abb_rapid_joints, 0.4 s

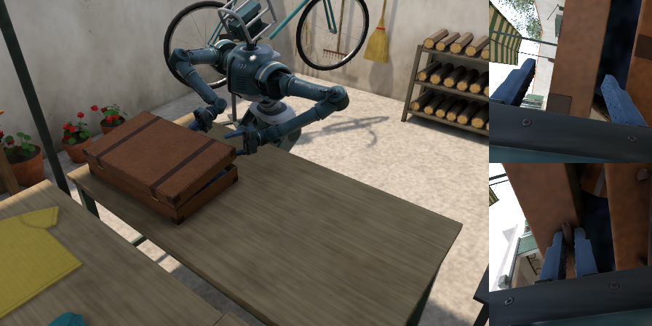R joints 106 -12 -121 106 -156 87 37, 466 134 132, 94 23 -26, -25 -5 -97, 11. L joints 78 110 -115 136 -79 -31 58, 398 360 148, 97 -23 -3, -2 1 -100, 80. Torso joints 274. Base. Camera 1111 1566 1013, -45 -69 -56, -83 56 -2
T_ROB_R: MoveAbsJ [105.6,-12.0,-120.6,105.9,-155.9,87.3,37.1], vmax, fine, tool0;
T_ROB_R: g_MoveTo 11.4;
T_ROB_L: MoveAbsJ [77.7,109.9,-114.6,135.6,-78.7,-31.2,58.3], vmax, fine, tool0;
T_ROB_L: g_MoveTo 79.6;
Set_torso [274.0];
Set_base [0.0,0.0,0.0];

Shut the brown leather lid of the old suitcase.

T_ROB_R: MoveAbsJ [105.4,-11.9,-120.4,105.3,-155.8,86.9,37.1], vmax, fine, tool0;
T_ROB_R: g_MoveTo 9.5;
T_ROB_L: MoveAbsJ [69.7,114.3,-104.5,128.6,-116.4,-27.2,99.1], vmax, fine, tool0;
Set_base [0.0,-0.1,0.0];
